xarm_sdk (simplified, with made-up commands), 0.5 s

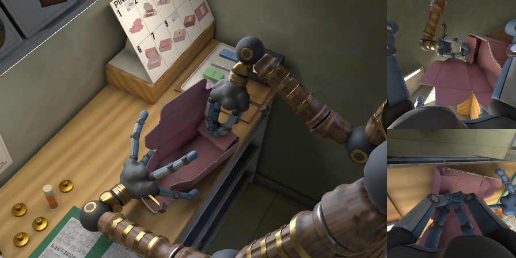R 566 -105 875, 8 41 -91, 66 66 36, 0, tips 0 -8 179, 10 1 179, 1 11 181, -9 2 180. L 609 73 931, -23 -97 8, -71 10 -70, 195, tips 0 137 158, 138 0 162, 0 -137 162, -139 0 161. Base. Camera 171 737 1983, 32 -56 -77, -85 -53 4
right.set_servo_cartesian([565.6, -104.6, 874.8, 158.7, -12.4, 140.2])
right.set_gripper_position(0)
right.move_thumb(0.0, -7.8, 179.3)
right.move_index(9.9, 1.1, 179.2)
right.move_middle(0.7, 10.8, 180.7)
right.move_ring(-8.9, 1.7, 180.3)
left.set_servo_cartesian([608.6, 72.9, 931.3, -83.1, -45.1, 161.9])
left.set_gripper_position(850)
left.move_thumb(0.0, 137.0, 158.4)
left.move_index(137.7, 0.0, 161.9)
left.move_middle(0.0, -136.5, 162.4)
left.move_ring(-138.5, 0.2, 161.3)
base.move(0.0, 0.0, 0.0)

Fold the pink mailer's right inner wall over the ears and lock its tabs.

right.set_servo_cartesian([565.8, -104.7, 874.5, 158.7, -12.5, 140.1])
right.move_thumb(0.0, 16.4, 162.7)
right.move_index(-24.2, 0.2, 153.5)
right.move_middle(0.4, -26.3, 153.1)
right.move_ring(27.8, -0.3, 153.0)
left.set_servo_cartesian([608.8, 69.8, 927.1, -83.0, -45.1, 162.0])
left.move_thumb(0.0, 120.9, 172.2)
left.move_index(120.1, 0.0, 173.2)
left.move_middle(0.0, -118.9, 173.8)
left.move_ring(-119.8, 0.2, 172.8)
base.move(0.0, -0.1, 0.0)
